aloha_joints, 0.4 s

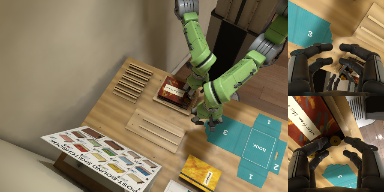R joints -47 -20 35 86 135 127 21, 302 41 66, 0 -1 -100, -95 31 0, 35, tips 19 -26 146, 18 26 147, -18 25 146, -18 -26 146. L joints -6 -21 44 86 126 139 -100, 416 166 118, 0 0 -100, 61 -79 0, 12, tips 18 14 131, 18 -14 131, -18 -14 131, -18 14 131. Torso joints 847. Base. Camera 779 252 1014, -28 -36 -89, -66 75 -9
[-0.099, -0.373, 0.760, 1.508, 2.207, 2.429, -1.747, 0.10, 0.018, 0.014, 0.131, 0.018, -0.014, 0.131, -0.018, -0.014, 0.131, -0.018, 0.014, 0.131, -0.828, -0.355, 0.615, 1.505, 2.355, 2.209, 0.359, 0.28, 0.019, -0.026, 0.146, 0.018, 0.026, 0.147, -0.018, 0.025, 0.146, -0.018, -0.026, 0.146, 0.847, 0.000, 0.000, 0.000]

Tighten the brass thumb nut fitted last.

[-0.099, -0.372, 0.759, 1.507, 2.207, 2.428, -1.746, 0.09, 0.018, 0.014, 0.131, 0.018, -0.015, 0.131, -0.018, -0.014, 0.131, -0.018, 0.014, 0.131, -0.855, -0.416, 0.689, 1.474, 2.372, 2.176, -0.277, 0.28, 0.019, -0.025, 0.146, 0.018, 0.026, 0.146, -0.018, 0.025, 0.146, -0.018, -0.026, 0.146, 0.847, 0.000, 0.000, 0.000]
